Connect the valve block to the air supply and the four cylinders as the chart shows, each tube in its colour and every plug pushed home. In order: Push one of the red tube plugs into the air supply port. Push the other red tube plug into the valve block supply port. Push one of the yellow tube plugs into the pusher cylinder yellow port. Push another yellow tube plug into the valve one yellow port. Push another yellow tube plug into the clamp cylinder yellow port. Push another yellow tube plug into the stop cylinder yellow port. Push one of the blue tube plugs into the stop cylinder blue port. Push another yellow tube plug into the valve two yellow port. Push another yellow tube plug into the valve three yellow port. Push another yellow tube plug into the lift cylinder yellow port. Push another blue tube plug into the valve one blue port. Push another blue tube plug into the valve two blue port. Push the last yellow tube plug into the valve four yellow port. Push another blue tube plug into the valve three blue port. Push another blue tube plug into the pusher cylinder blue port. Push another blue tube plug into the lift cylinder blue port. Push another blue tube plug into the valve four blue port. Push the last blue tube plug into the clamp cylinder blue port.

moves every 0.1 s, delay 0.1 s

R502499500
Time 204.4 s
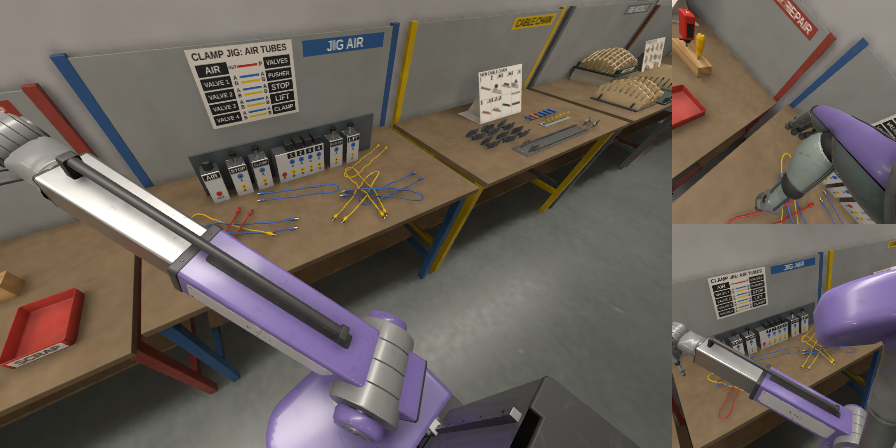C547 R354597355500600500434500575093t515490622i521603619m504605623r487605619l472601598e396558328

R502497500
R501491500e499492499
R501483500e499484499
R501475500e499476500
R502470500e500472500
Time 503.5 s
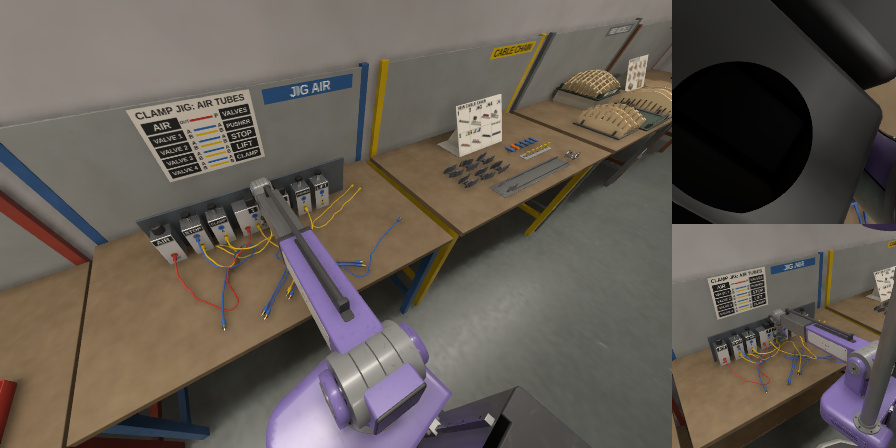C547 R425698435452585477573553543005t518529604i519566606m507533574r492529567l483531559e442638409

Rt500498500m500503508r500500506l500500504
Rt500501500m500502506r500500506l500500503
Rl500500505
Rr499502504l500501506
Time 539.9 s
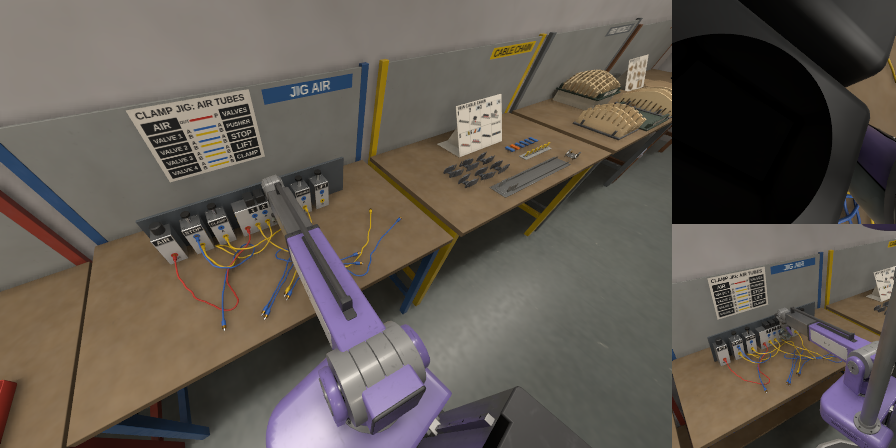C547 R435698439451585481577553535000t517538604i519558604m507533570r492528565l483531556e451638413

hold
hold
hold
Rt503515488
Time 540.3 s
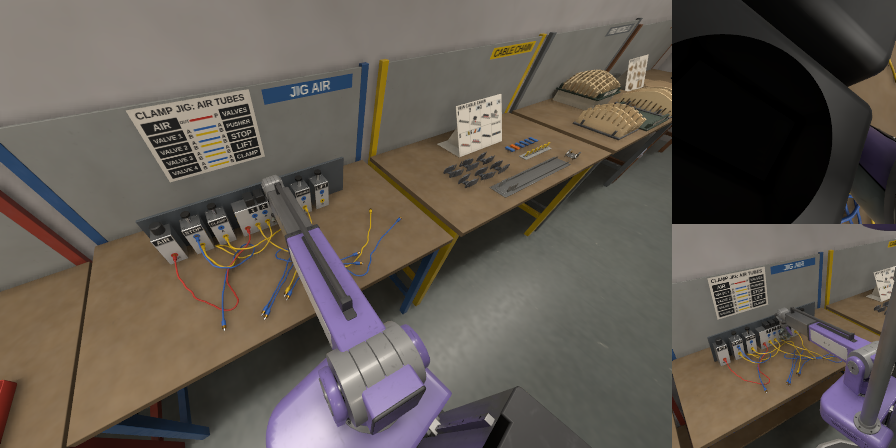C547 R435698439451585481577553536000t517538604i519558604m507533570r492528565l483531556e451638413

R502499500
hold
hold
hold
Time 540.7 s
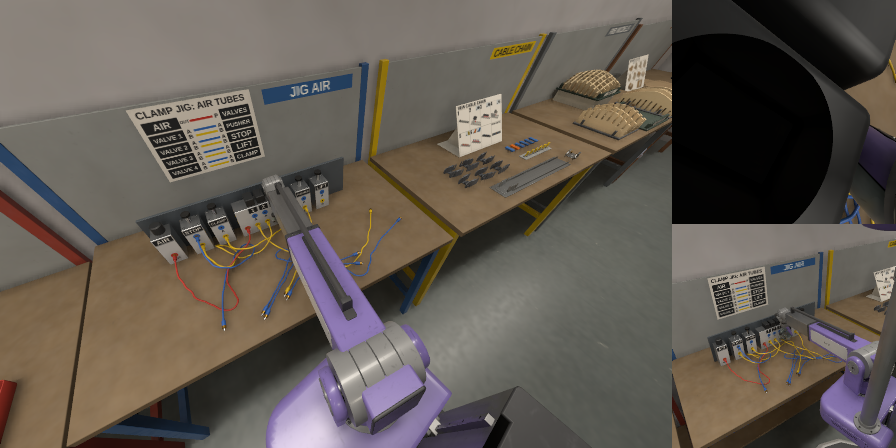C547 R435698440451585481577553536000t517537604i519558604m507533570r492528565l483531556e451638413

hold
hold
hold
hold
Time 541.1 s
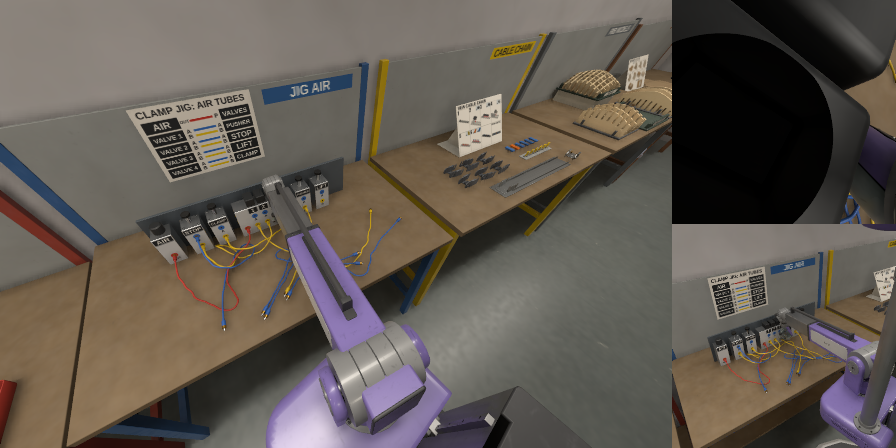C547 R435698440451585481577553536000t517537604i519558604m507533570r492528565l483531556e451638413

hold
R500499500
R499498500
R498498502
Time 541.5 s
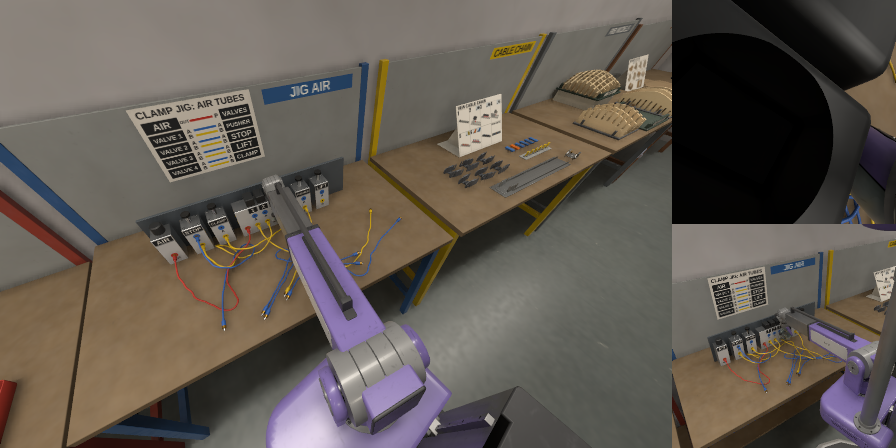C547 R435698440451585481577553536000t517537604i519558605m507533570r492528565l483531556e451638413

R498498503
R498499504
R498499504
R498499504500500500500
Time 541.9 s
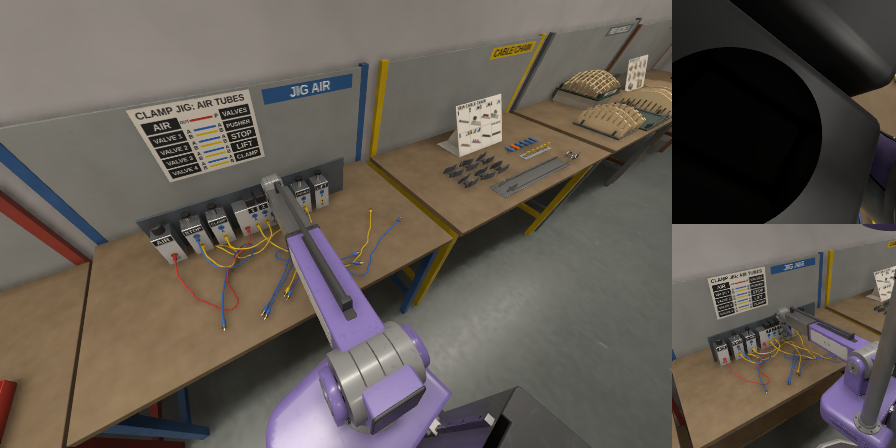C547 R434698441451585481577553535000t516538604i519559605m507533570r492528565l483531556e450638415

Rt505514489i504484488
R498500501
R498500501
hold
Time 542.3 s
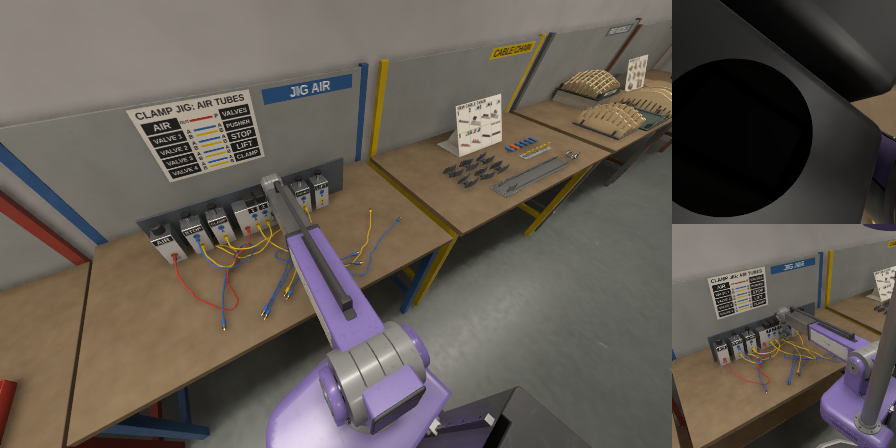C547 R434698441451585481577552535000t518538603i519559605m507533570r492528565l483531556e449638415

hold
R499500502
hold
Rt503514491
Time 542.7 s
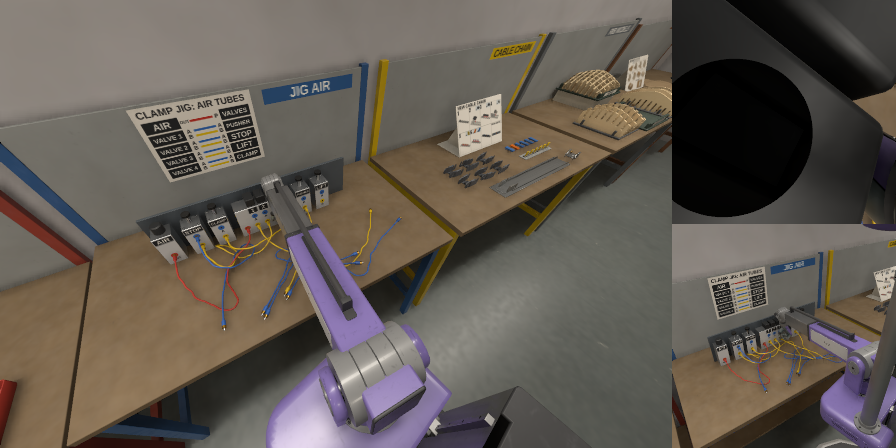C547 R434698441451585481577552535000t518538603i519559605m507533570r492528565l483531556e449638415

hold
hold
R499500502
R498500503
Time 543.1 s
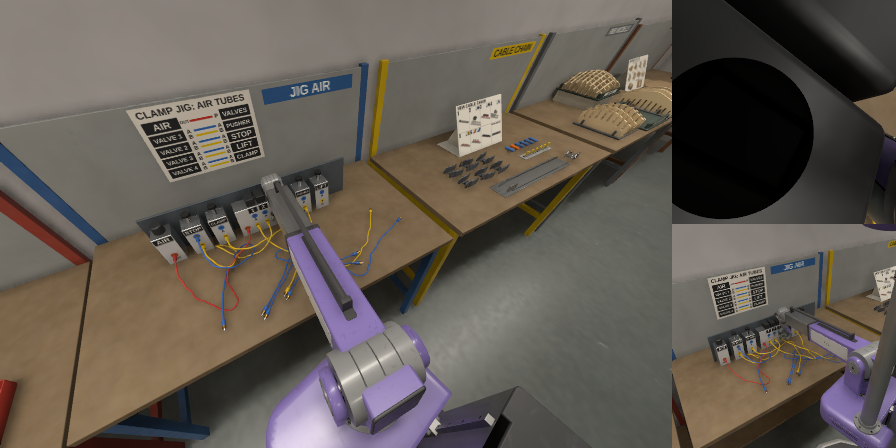C547 R434698441451585481577552535000t517537604i519559604m507533570r492528565l483531556e450638415

R498500503499499499500
R498499503497498498500
R498499503497500498500
R498499502498502499500
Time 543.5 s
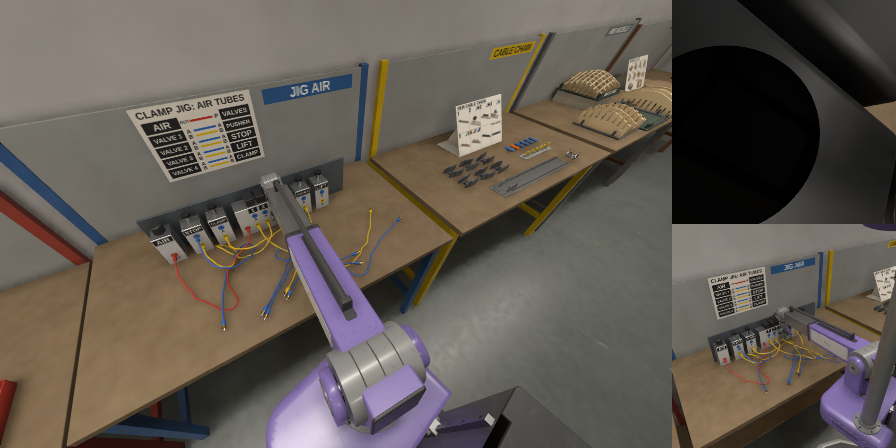C546 R434698442453585478578552535000t517537604i519559604m507533570r492528565l483531556e448637417

R497500502500503501500
R499501501502500502500t501512493i502488492
R500501501504498502500
R501498499499500500500i502489493
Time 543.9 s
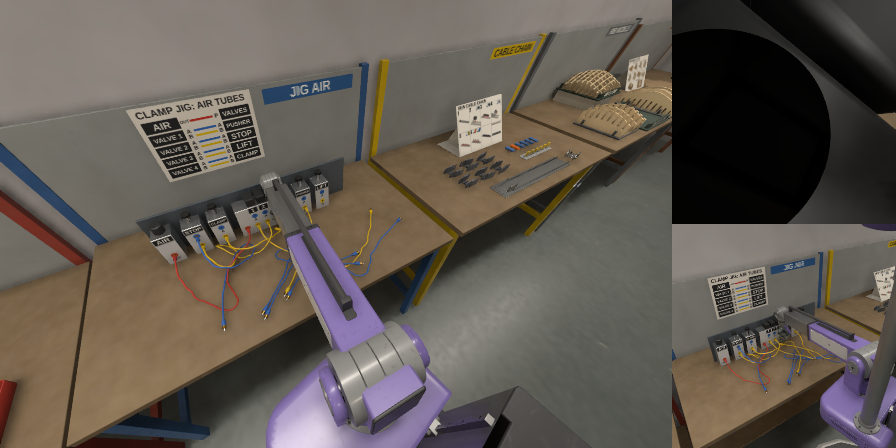C547 R433698442451585480578553535000t518542602i520551601m507533570r492528565l483531556e449638417

Rt502513492i503488492
R501498499498502499500t502514491i503488490
Ri503487490
hold
